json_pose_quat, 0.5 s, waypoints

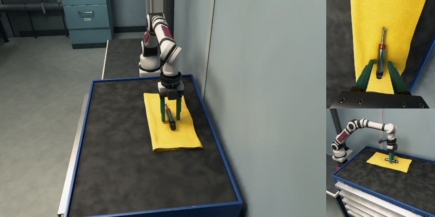R 517 39 988, 6 1 -100, -6 100 0, 42. Camera 1242 -64 1585, -79 8 -61, 11 99 0
{"arm": {"position": [0.517, 0.039, 0.988], "rotation": [0.029, -0.030, 0.999, 0.002], "gripper": 0.042}}

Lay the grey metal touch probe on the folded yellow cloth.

{"arm": {"position": [0.499, 0.038, 1.049], "gripper": 0.045}}
